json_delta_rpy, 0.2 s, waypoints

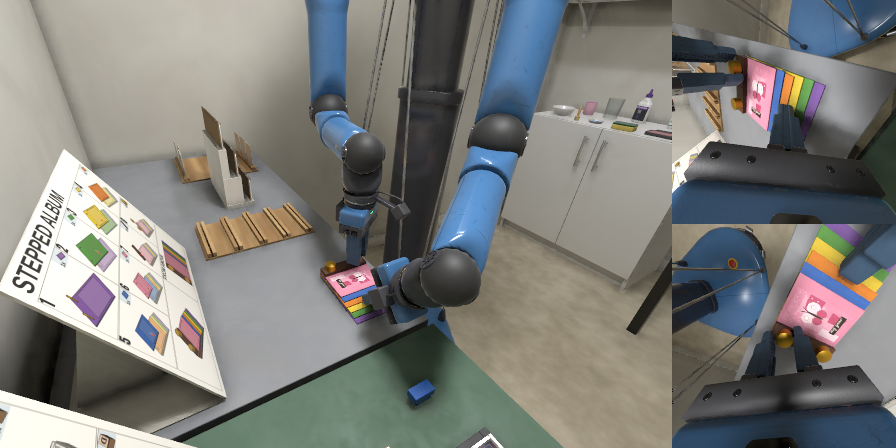R 325 18 42, 0 0 -100, 99 12 0, 28. L 409 96 22, -34 -61 -72, 36 62 -70, 0. Base. Camera 858 277 458, -75 -44 -50, -52 86 2

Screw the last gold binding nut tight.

{"right": {"position": {"x": 1.2, "y": 0.2, "z": -0.4}, "rotation": {"roll": 0.0, "pitch": 0.3, "yaw": 29.3}}, "left": {"position": {"x": -2.0, "y": -0.2, "z": -7.2}, "rotation": {"roll": 0.6, "pitch": 0.1, "yaw": 0.1}}, "base": {"forward": 0.0, "left": -0.1, "turn_left": 0.0}}
